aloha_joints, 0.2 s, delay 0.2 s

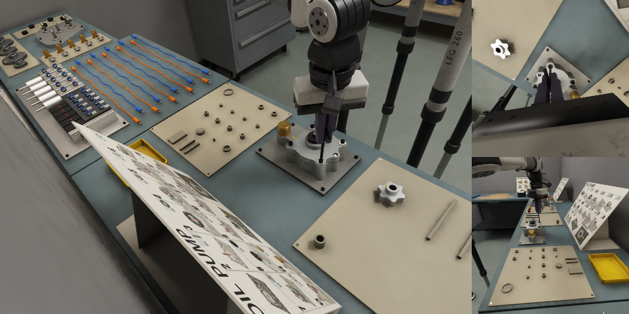R joints 31 103 -85 120 -77 87 28, 600 208 125, 1 0 -100, 88 -48 1, 4. Torso joints 578. Base. Camera 923 521 527, -28 -65 -71, -85 51 -13
[0.545, 1.797, -1.490, 2.096, -1.347, 1.524, 0.485, 0.04, 0.578, 0.000, 0.000, 0.000]

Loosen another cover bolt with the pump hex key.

[0.539, 1.793, -1.493, 2.087, -1.343, 1.530, 0.441, 0.00, 0.578, 0.000, 0.000, 0.000]
